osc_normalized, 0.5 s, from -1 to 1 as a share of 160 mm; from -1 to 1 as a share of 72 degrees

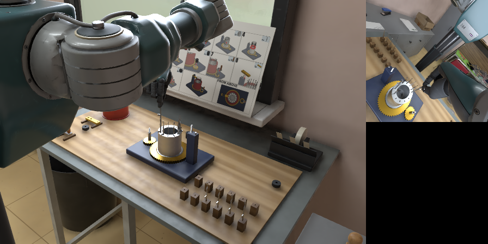R 500 0 210, -12 -2 -99, -97 -19 12, 0, tips 15 40 124, 17 51 125, 7 45 63, -10 43 56, -22 42 51. Base. Camera -275 -455 636, 79 38 -48, 45 -89 4

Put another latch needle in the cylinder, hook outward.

[0.022, 0.016, -0.030, 0.022, 0.005, 0.000, 0.99, 0.000, 0.000, 0.000, 0.000, 0.000, 0.000, 0.000, 0.000, 0.000, 0.000, 0.000, 0.000, 0.000, 0.000, 0.000, 0.000, 0.000, 0.000]
